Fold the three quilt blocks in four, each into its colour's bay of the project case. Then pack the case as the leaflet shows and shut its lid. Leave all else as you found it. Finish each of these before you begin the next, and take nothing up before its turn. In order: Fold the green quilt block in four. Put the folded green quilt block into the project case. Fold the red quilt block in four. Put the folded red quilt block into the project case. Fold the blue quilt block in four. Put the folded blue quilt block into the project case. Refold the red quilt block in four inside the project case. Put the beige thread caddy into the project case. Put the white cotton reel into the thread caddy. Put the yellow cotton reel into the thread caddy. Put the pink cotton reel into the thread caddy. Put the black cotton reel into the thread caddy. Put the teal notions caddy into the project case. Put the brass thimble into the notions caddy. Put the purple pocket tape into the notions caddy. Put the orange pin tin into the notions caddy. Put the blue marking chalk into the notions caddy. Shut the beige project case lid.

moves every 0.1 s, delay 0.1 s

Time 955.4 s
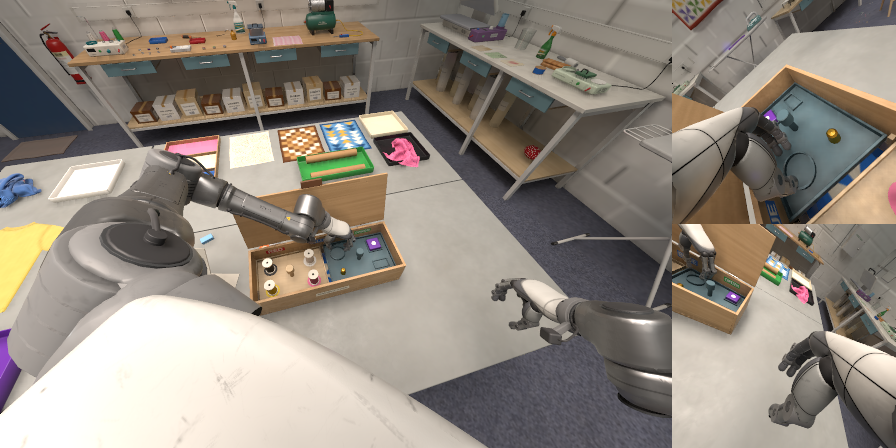C552 R608643293500600493501507600051t513517634i525585635m506585635r489543571e652536219 L503681362493600500401493490039t514477634i526422635m506422635r489457572e409582346 E530553

L499467499t499508500i500491500m500491500e497474508
L500461498t498510500i500490500m500490500e497469509
L499459499t499508500i500492500m500492500e495469507
L498460499
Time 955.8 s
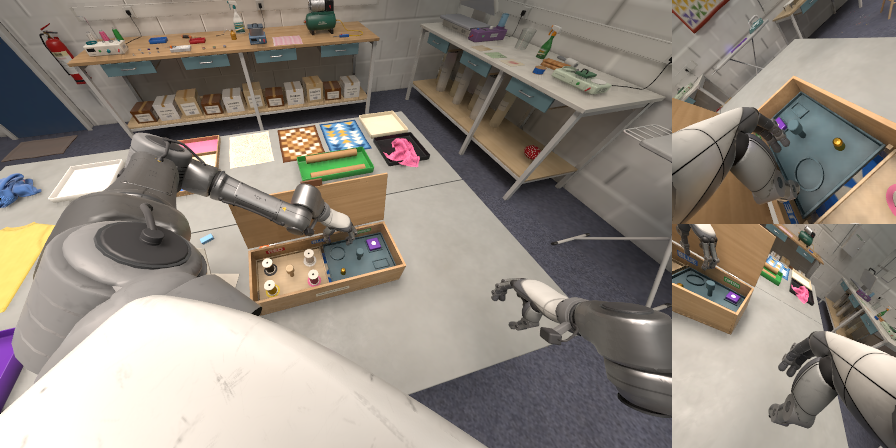C552 R608643293500600492501508600051t513517634i525585635m506585635r489543571e652536218 L503668362493600500401493490056t513485634i526413635m507413635r489457572e406573348 E530553

L495460498499499500500
L491461496499498499500
L485461494
L480461493500499499500
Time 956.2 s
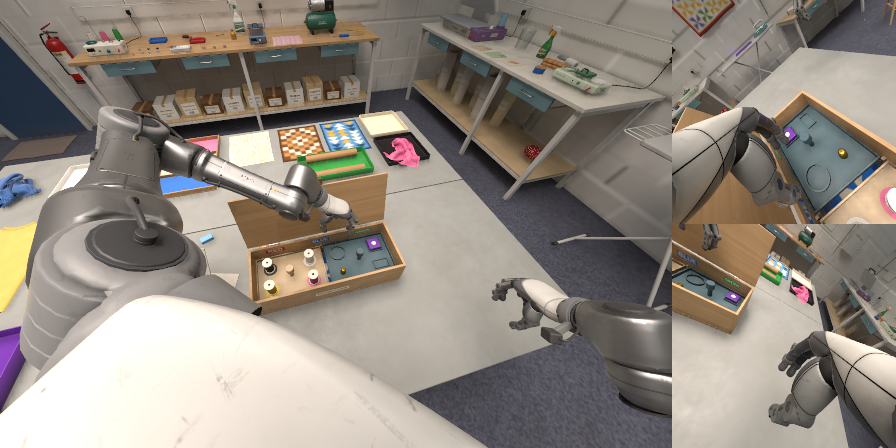C553 R608643293499600492501508600051t513517634i525585635m506585635r489543571e652535218 L501651361494600500401494488065t512490634i526408635m507408635r489457572e401560347 E530553

L477463493500498499500
L476464494
L475467495500499499500
L475470496499498499500
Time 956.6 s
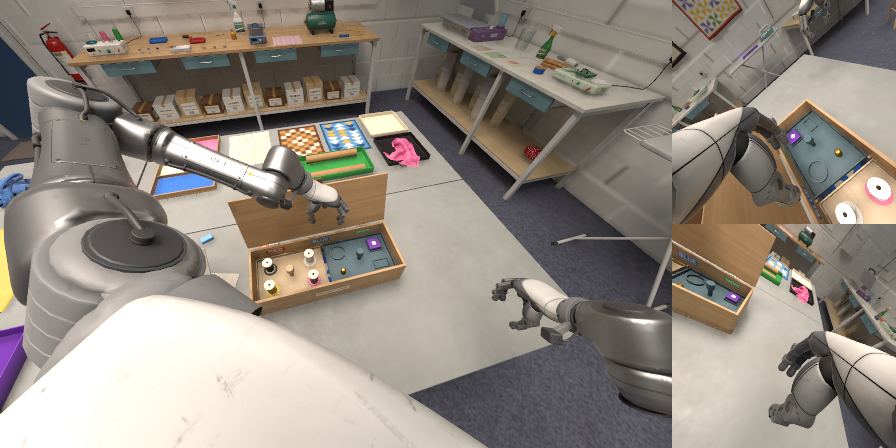C552 R608643293500600493501507600051t513517634i525585635m506585635r489543571e652535218 L492635359496600500401496486065t512490634i526408635m507408635r489457572e391545341 E530553

L473472498
L471473500500499499500
L469474502500499499500
L466475504500498500500
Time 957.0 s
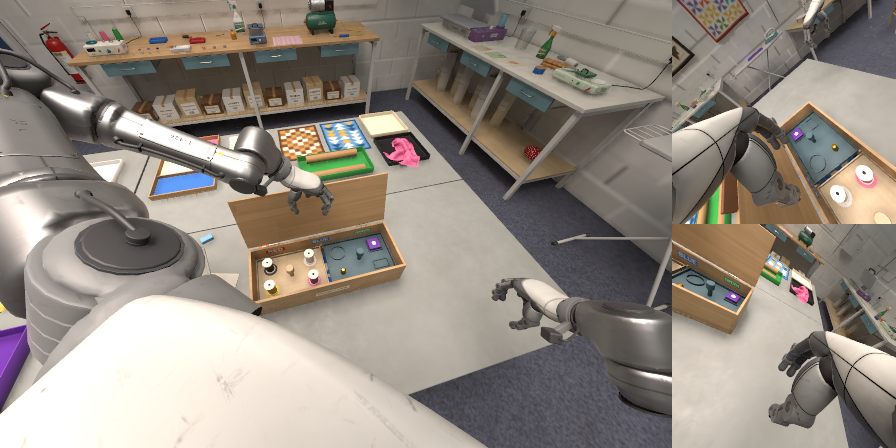C552 R608643293499600492501508600051t513517634i525585635m506585635r489543571e652535218 L481623359498600500401498484065t512490634i526408635m507408635r489457572e383531331 E530553

L464476506
L462477508500499499500
L462480510499499499500
L462483512499498500500
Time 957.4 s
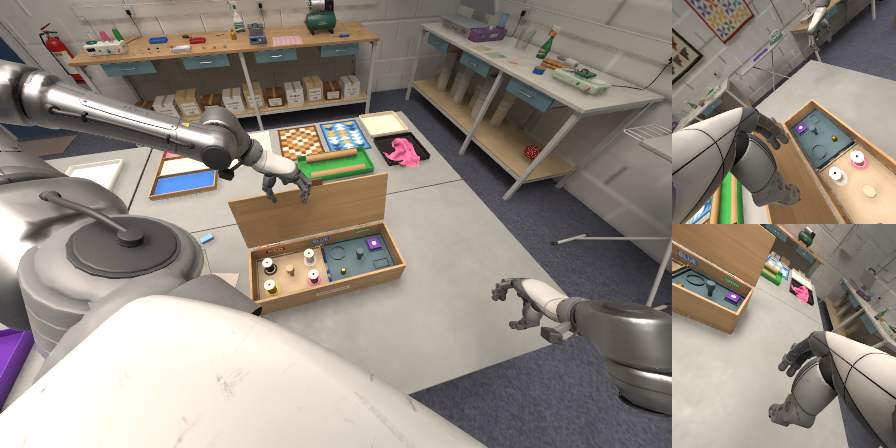C552 R608643293500600493501507600051t513517634i525585635m506585635r489543571e652535219 L466613361499600501402499482065t512490634i526408635m507408635r489457572e376519317 E530553

L463487512500499500500
L464491514500499500500
L463497517
L463500522499501500500
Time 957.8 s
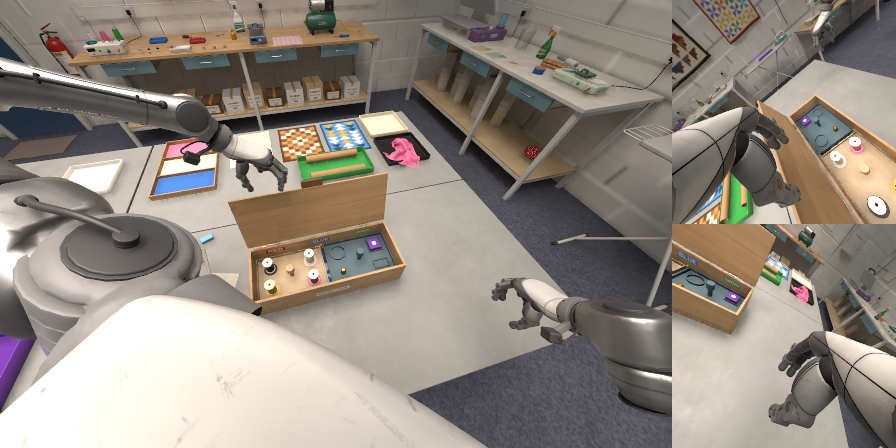C552 R608643293500600493501507600051t513517634i525585635m506585635r489543571e652535219 L450607367500600501402501480065t512490634i526408635m507408635r489457572e373514308 E530553

L462503527
L462505530500501501500
L463507530500501501500
L466508527500501501500
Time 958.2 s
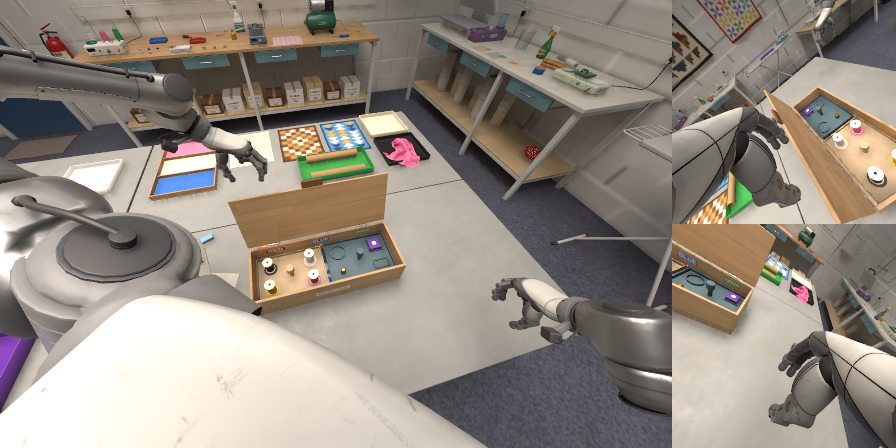C552 R608643293500600493501507600051t513517634i525585635m506585635r489543571e653535219 L434608378501600500402501481065t512490634i526408635m507408635r489457572e374515309 E530553

L471509521500501501500
L477510514500501501500
L484514507500501501500
L490519501500501500500
